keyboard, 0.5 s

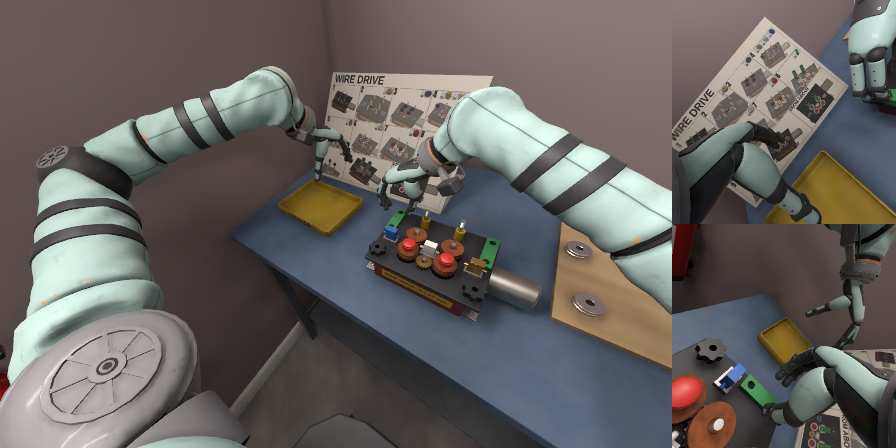R 85 312 346, 0 100 0, -80 0 61, 31, tips 13 17 104, 20 61 105, 6 62 105. L -42 273 463, 0 100 0, -73 0 -69, 81, tips 13 10 103, 20 -89 104, 5 -90 105. Base. Camera 415, -9 70 71, 99 13 0

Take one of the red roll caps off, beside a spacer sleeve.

R> d1 r20 s36 e35 x1
